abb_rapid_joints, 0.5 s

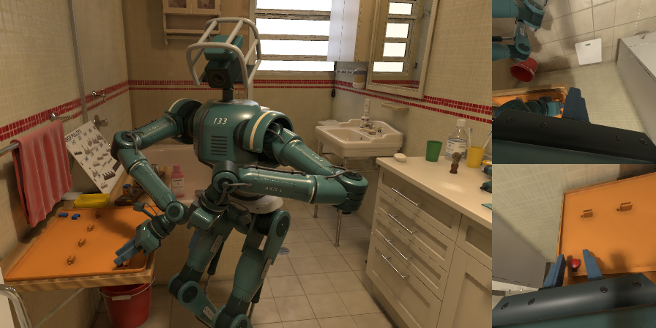R joints 85 -12 -121 82 -132 99 137, 483 21 34, 70 -44 -57, -53 -85 0, 34. L joints 45 74 -42 122 91 -77 -23, 400 262 139, 18 -37 -91, 90 43 0, 0. Torso joints 357. Base. Camera 868 868 590, -70 -65 -30, -68 73 2
T_ROB_R: MoveAbsJ [85.0,-12.3,-121.3,82.5,-131.8,98.7,137.4], vmax, fine, tool0;
T_ROB_R: g_MoveTo 33.6;
T_ROB_L: MoveAbsJ [45.0,73.8,-42.0,121.6,91.5,-77.1,-22.8], vmax, fine, tool0;
T_ROB_L: g_MoveTo 0.0;
Set_torso [357.2];
Set_base [0.0,0.0,0.0];

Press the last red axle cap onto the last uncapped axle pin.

T_ROB_R: MoveAbsJ [83.8,-12.8,-121.8,81.2,-132.1,98.1,137.3], vmax, fine, tool0;
